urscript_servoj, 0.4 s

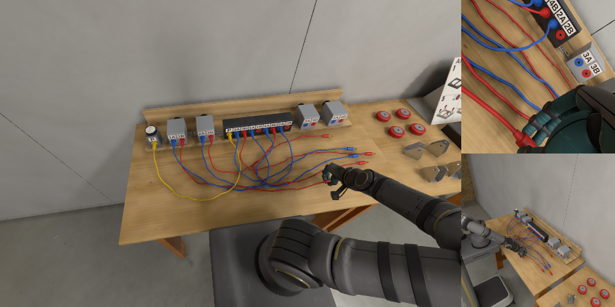R joints 127 47 66 134 -44 9 -37, 298 -259 891, 2 -11 -99, 100 4 2, 9, tips 13 27 105, 20 49 106, 5 49 105. Torso joints 591. Base. Head -9 55. Camera 10 147 1553, 57 -9 -82, -15 -99 0
servoj([2.2080, 0.8132, 1.1530, 2.3436, -0.7677, 0.1535, -0.6440])
rq_move(225)
set_thumb([0.013, 0.027, 0.105])
set_index([0.020, 0.049, 0.106])
set_middle([0.005, 0.049, 0.105])
set_torso([0.591])
set_base([0.000, 0.000, 0.0000])
set_head([-0.1507, 0.9584])

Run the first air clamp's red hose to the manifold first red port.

servoj([2.1117, 1.0673, 1.4431, 2.1985, -0.7543, 0.6113, -0.9042])
rq_move(255)
set_thumb([0.015, 0.045, 0.098])
set_index([0.018, 0.040, 0.103])
set_middle([0.005, 0.041, 0.101])
set_head([-0.1497, 0.9581])
